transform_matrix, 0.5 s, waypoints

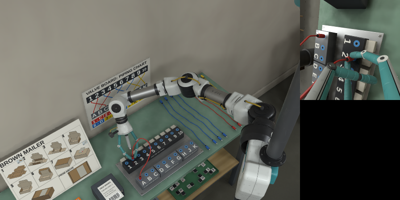R 576 -121 74, -34 35 -87, 50 -72 -48, 37, tips 0 53 154, 9 1 200, -12 0 200. Base. Camera 153 752 1565, 23 -63 -74, -95 -32 -2
matrix: 0.799 0.495 -0.341 0.576 0.597 -0.724 0.346 -0.121 -0.076 -0.480 -0.874 0.074; gripper: 0.037; thumb: 0.000 0.053 0.154; index: 0.009 0.001 0.200; middle: -0.012 0.000 0.200
base: 0.000 0.000 0.000

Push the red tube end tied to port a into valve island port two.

matrix: 0.799 0.495 -0.341 0.578 0.596 -0.724 0.346 -0.123 -0.076 -0.480 -0.874 0.071; gripper: 0.023; thumb: 0.000 0.053 0.155; index: 0.001 0.000 0.197; middle: -0.004 -0.001 0.198
